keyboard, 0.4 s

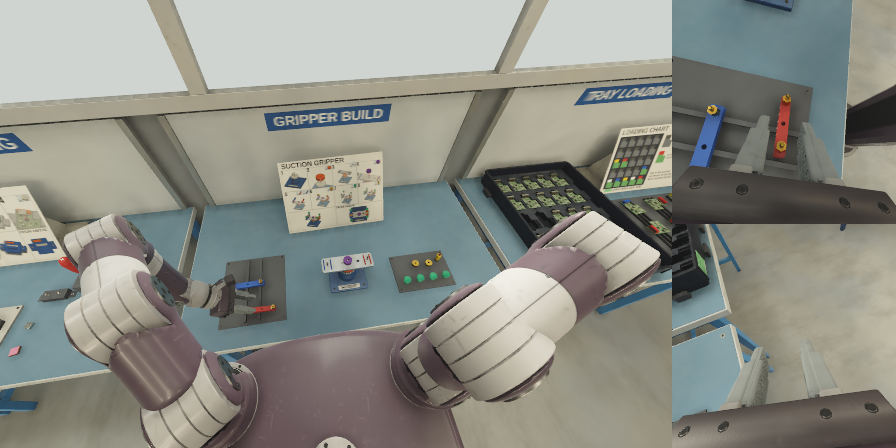R 492 694 166, 67 74 -5, -7 0 -100, 39. L -280 812 287, 61 78 12, 19 0 -98, 34. Base. Camera 893, 0 80 60, 100 0 0

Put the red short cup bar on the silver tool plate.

R> s1 L> d9 f10
